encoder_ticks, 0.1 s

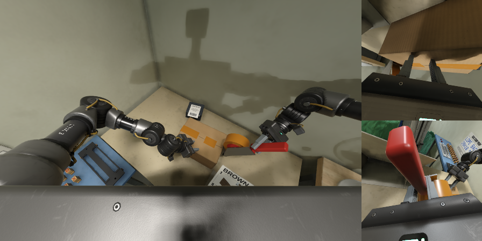R joints 80 66 -104 103 -71 54 -44, 311 -326 287, -54 70 -46, 40 70 59, 22. L joints 66 14 -115 114 -16 -46 87, 380 -76 150, 29 -62 -73, 91 42 0, 40. Torso joints 900. Base. Head 0 56. Camera 121 0 784, 56 0 -83, 0 -100 0
2962,2797,868,3221,1237,2657,1545,22,2795,2209,743,3341,1866,1523,3036,40,900,0,0,2048,2049,2685

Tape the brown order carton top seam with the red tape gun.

3032,2813,901,3281,1207,2692,1636,0,2793,2205,741,3326,1858,1532,3040,40,899,0,0,2048,2050,2686
